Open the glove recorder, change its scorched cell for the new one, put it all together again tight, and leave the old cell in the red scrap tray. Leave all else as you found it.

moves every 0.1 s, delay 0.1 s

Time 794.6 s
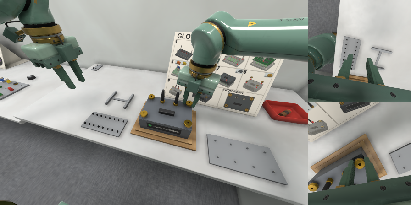C545 R532568321500600501580501440023e588508275 L434549326499600500527500596032e378517287

R500499499500539500500
R500499499500539500500
R500499499500538500500
R500499499500538501500
R500499499500539501500
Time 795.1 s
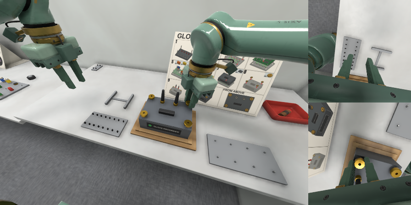C545 R532568321501600501518501402023e588509276 L434549326499600500527500596032e378517287

R500499499500539500500
R500499499500539500500
R500499499500539500500
R500499499500530500500
R500499499500514500500
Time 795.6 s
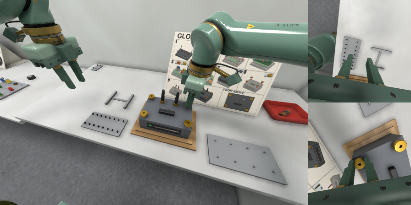C545 R532568321501600500444501417023e589512277 L434549326499600500527500596032e378517287

hold
hold
R500499499500500500514
hold
hold
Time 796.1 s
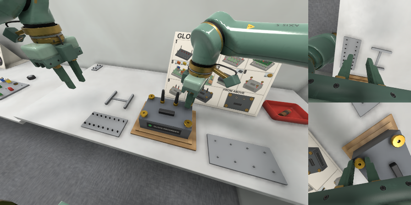C545 R532568321501600500441501419037e589512277 L434549326499600500527500596032e378517287

hold
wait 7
R500500500500493500500
R500500500500481500500
R500499500500473500500
R499499499500470500500
